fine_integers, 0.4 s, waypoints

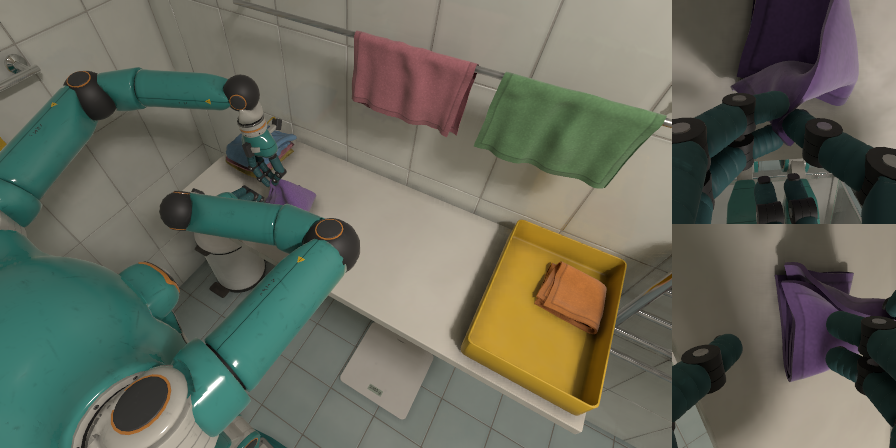R 442 66 955, 66 9 -75, 76 -7 65, 49, tips 0 -34 146, 12 32 147, -12 33 147. L 536 70 989, 1 -14 -99, 4 -99 14, 0, tips 0 8 144, 12 -5 145, -12 -7 146. Base. Camera 101 -459 1667, 48 37 -79, 58 -81 -2
44238,6618,95542,18691,18091,7913,4909,0,-3358,14571,1151,3241,14705,-1152,3281,14666,53600,6962,98851,30049,672,108,0,0,788,14412,1152,-533,14519,-1151,-690,14591,0,0,0

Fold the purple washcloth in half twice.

44226,6561,95530,18690,18086,7916,4971,0,-3326,14576,1151,3209,14708,-1152,3275,14669,54051,6997,97831,30027,-636,285,0,0,-610,13706,1152,386,14115,-1151,493,14079,-20,1,0
